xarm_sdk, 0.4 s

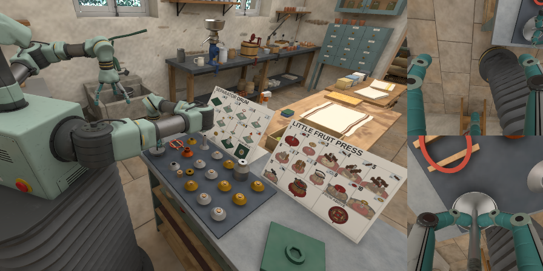R 460 -146 918, 1 0 -100, -100 -7 -1, 9, tips 0 -14 133, 10 6 133, -10 6 133. L 496 91 1125, 0 0 -100, 0 -100 0, 142, tips 0 82 147, 71 -41 147, -71 -41 147. Base. Camera -293 -593 1550, 81 22 -55, 28 -96 4
right.set_servo_cartesian([459.7, -146.5, 917.7, -179.6, 0.2, -86.1])
right.set_gripper_position(55)
right.move_thumb(0.0, -13.9, 133.3)
right.move_index(10.4, 5.9, 133.3)
right.move_middle(-10.3, 5.9, 133.3)
left.set_servo_cartesian([496.4, 91.1, 1125.0, -179.9, 0.1, 0.1])
left.set_gripper_position(850)
left.move_thumb(0.0, 82.0, 146.6)
left.move_index(71.1, -41.0, 146.5)
left.move_middle(-71.1, -41.0, 146.5)
base.move(0.0, 0.0, 0.0)

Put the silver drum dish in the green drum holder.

right.set_servo_cartesian([459.3, -146.4, 917.6, -179.6, 0.2, -86.1])
right.set_gripper_position(51)
right.move_thumb(0.0, 6.2, 118.1)
right.move_index(-13.5, -7.7, 109.2)
right.move_middle(13.2, -7.9, 109.4)
left.set_servo_cartesian([496.2, 91.1, 1125.0, -179.9, 0.0, 0.1])
base.move(-0.1, -0.1, 0.0)
